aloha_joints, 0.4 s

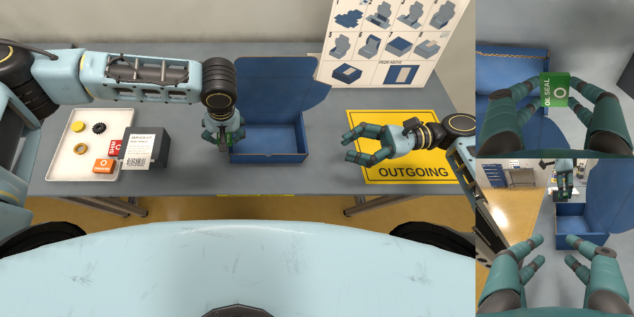R joints -14 54 8 90 124 -92 -8, 358 -302 939, 0 94 -34, 100 0 0, 32, tips 19 -24 131, 19 24 131, -19 24 131, -19 -24 131. L joints 84 26 -99 111 74 -81 0, 404 38 926, 12 2 -99, -5 100 1, 38, tips 18 27 130, 19 -27 130, -19 -28 130, -19 27 131. Torso joints 742. Base. Head 0 66. Camera 113 -2 1419, 41 0 -91, 0 -100 0
[1.469, 0.454, -1.735, 1.934, 1.285, -1.420, -0.004, 0.34, 0.018, 0.027, 0.130, 0.019, -0.027, 0.130, -0.019, -0.028, 0.130, -0.019, 0.027, 0.131, -0.242, 0.940, 0.144, 1.574, 2.167, -1.607, -0.143, 0.28, 0.019, -0.024, 0.131, 0.019, 0.024, 0.131, -0.019, 0.024, 0.131, -0.019, -0.024, 0.131, 0.742, 0.000, 0.000, 0.000, 0.000, 1.151]

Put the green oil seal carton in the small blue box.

[1.440, -0.051, -1.707, 1.396, 1.293, -1.407, -0.074, 0.21, 0.018, 0.016, 0.127, 0.019, -0.008, 0.125, -0.019, -0.009, 0.125, -0.019, 0.008, 0.125, -0.244, 0.940, 0.146, 1.576, 2.169, -1.607, -0.142, 0.28, 0.019, -0.024, 0.131, 0.019, 0.024, 0.131, -0.019, 0.024, 0.131, -0.019, -0.023, 0.131, 0.742, 0.000, 0.000, 0.000, 0.000, 1.151]
